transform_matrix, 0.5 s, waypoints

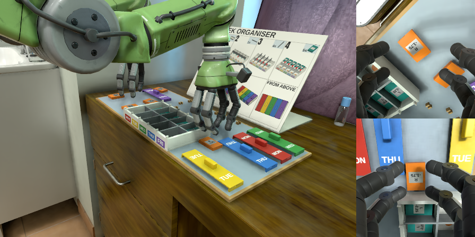R 482 -172 69, 0 -14 -99, -100 0 0, 25, tips 18 -20 147, 18 20 147, -18 20 147, -18 -21 147. L 436 164 75, -9 -1 -100, 68 73 -7, 72, tips 19 49 147, 18 -39 147, -18 -42 147, -18 40 147. Base. Camera 81 -541 309, 57 73 -39, 80 -60 4
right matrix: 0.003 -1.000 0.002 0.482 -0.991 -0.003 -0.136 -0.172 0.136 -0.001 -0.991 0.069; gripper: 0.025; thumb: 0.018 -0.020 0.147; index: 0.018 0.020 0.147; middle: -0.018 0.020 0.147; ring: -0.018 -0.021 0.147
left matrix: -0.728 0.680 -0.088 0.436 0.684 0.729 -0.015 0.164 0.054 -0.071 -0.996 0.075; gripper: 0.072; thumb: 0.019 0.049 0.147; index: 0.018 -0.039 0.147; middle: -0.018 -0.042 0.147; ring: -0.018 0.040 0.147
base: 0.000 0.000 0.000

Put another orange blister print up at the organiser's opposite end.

right matrix: 0.003 -1.000 0.003 0.481 -0.991 -0.004 -0.136 -0.172 0.136 -0.002 -0.991 0.069; gripper: 0.024; thumb: 0.018 -0.020 0.146
left matrix: -0.990 0.018 -0.137 0.422 0.019 1.000 -0.007 0.290 0.137 -0.010 -0.991 0.067; gripper: 0.038; thumb: 0.019 0.029 0.147; index: 0.018 -0.024 0.147; middle: -0.018 -0.023 0.147; ring: -0.018 0.024 0.147
